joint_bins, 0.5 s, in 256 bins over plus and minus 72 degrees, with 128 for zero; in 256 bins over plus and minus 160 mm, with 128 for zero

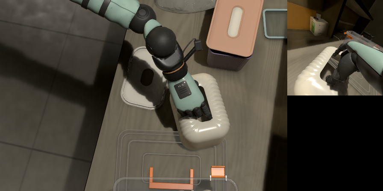R joints 11 49 37 28 -39 24, 732 -237 100, 29 3 -96, 52 -84 13, 48, tips 16 2 124, 24 87 126, 5 44 74, -11 40 66, -27 38 60. Torso joints 275. Camera 676 -656 1312, -8 32 -94, 98 22 -1

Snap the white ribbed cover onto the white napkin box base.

128 129 122 126 132 131 127 128 134 129 127 121 128 128 128 127 128 128 127 128 128 127 128
